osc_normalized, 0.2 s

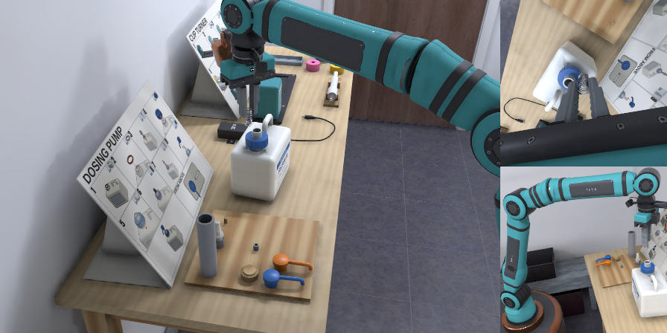R 790 -150 255, 0 0 -100, 51 86 0, 16. Camera 297 756 815, 39 -72 -57, -88 -47 -1

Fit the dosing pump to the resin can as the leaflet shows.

[0.002, -0.129, -0.036, 0.000, 0.000, 0.000, 0.74]
